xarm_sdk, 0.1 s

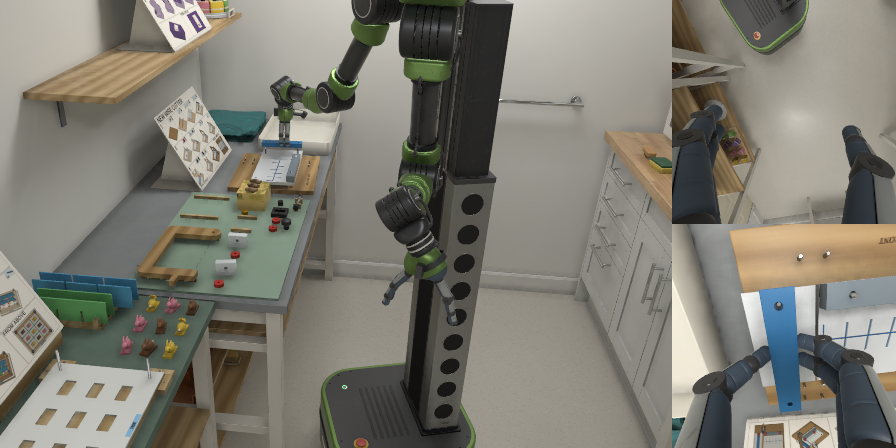R 282 -779 95, 2 4 -100, 24 97 5, 24, tips 0 -21 144, 12 20 146, -12 21 146. L 137 486 168, 0 -6 -100, -78 62 -3, 126, tips 0 75 145, 12 -74 147, -12 -74 147. Base. Camera 546 1557 949, -18 -87 -46, -98 18 3
right.set_servo_cartesian([282.3, -779.0, 95.3, 177.4, 0.3, 165.8])
right.set_gripper_position(163)
right.move_thumb(0.0, -20.9, 144.4)
right.move_index(11.5, 20.4, 145.8)
right.move_middle(-11.5, 20.5, 146.1)
left.set_servo_cartesian([137.0, 485.6, 168.5, -178.0, -2.7, -128.5])
left.set_gripper_position(850)
left.move_thumb(0.0, 75.2, 145.4)
left.move_index(11.5, -74.1, 146.5)
left.move_middle(-11.5, -74.1, 146.5)
base.move(0.0, 0.0, 0.0)

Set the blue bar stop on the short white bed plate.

right.set_servo_cartesian([282.9, -778.2, 86.9, 177.5, 1.0, 165.8])
right.set_gripper_position(64)
right.move_thumb(0.0, -3.4, 138.1)
right.move_index(11.5, 4.8, 140.0)
right.move_middle(-11.5, 3.9, 140.1)
left.set_servo_cartesian([137.2, 485.7, 168.4, -177.9, -2.8, -128.5])
